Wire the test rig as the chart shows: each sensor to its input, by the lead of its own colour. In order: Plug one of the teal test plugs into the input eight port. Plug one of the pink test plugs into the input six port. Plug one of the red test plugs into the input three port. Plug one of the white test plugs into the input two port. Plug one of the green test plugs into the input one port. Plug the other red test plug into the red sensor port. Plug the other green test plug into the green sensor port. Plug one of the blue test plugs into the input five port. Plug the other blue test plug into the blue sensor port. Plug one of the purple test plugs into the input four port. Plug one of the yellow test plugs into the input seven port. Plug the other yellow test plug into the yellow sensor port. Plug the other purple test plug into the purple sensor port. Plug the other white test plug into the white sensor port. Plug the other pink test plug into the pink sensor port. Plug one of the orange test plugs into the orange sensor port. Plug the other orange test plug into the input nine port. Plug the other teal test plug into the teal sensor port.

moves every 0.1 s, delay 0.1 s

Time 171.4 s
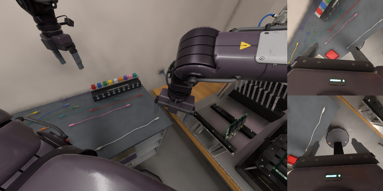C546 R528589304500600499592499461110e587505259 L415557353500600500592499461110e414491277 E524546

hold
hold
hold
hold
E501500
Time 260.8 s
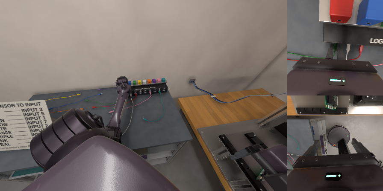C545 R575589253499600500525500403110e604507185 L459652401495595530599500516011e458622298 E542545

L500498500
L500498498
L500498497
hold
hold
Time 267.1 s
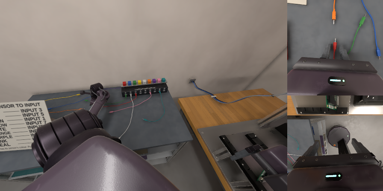C545 R575589253500600499525500403110e605507184 L396658372459591497491500600030e424613291 E542545

hold
L500499499500499500470
hold
hold
hold
hold
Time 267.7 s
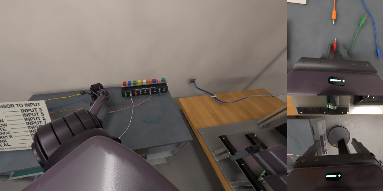C545 R575589253500600499525500403110e605507184 L396659372459591496491500600030e424613291 E542545

hold
hold
hold
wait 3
Le502503494
hold
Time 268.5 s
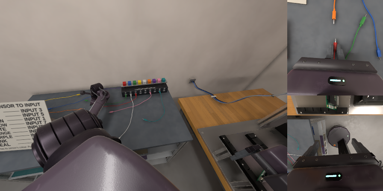C545 R575589253500600499525500403110e605507184 L396658372459591496491500600011e424613291 E542545

L500499498e503505491
Le504505490
hold
Le504504494
L500496499501500501500
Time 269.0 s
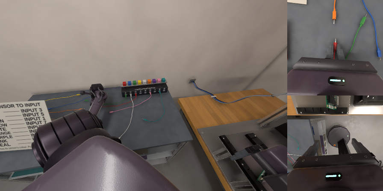C545 R575589253500600499525500403110e605507184 L396659372459591496491500600011e426616287 E542545

L500492499
L501483499502501502500
L502474500503502504500
L508470500504505506500
L519471500505509507500
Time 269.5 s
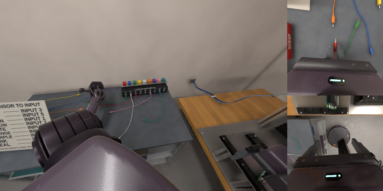C545 R575589253500600499525500403110e605507184 L398648372453589502495495600011e421614283 E542545

L527473499505512507500e487493487
L530476499505514506500e488494488
L531479499505515505500
L531480499505514505500
L531479499506513504500
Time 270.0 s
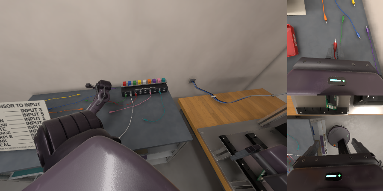C545 R575589253500600499525500403110e604507184 L412637372447582521519487597011e415610278 E542545

L531478499506514504500
L532478499506514504500
L532478500506514504500
L531480501506514503500
L530482502504515502500
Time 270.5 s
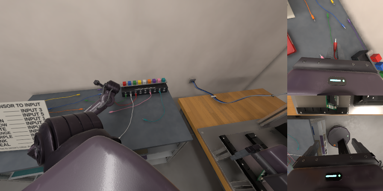C545 R575589253500600499525500403110e604507184 L430625373449574544545479587011e407603278 E542545

L529485504502516502500
L527489506501516502500
L525494507499516502500
L522498509497516501500
L519500511496516501500
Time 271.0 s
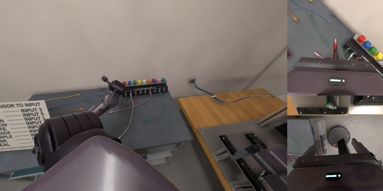C545 R575589253500600499525500403110e605507184 L445620376462572559570480569011e408604279 E542545

L517502511495516502500
L515504512494516503500
L513505512494515504500
L512507512493515504500
L511509513493515504500
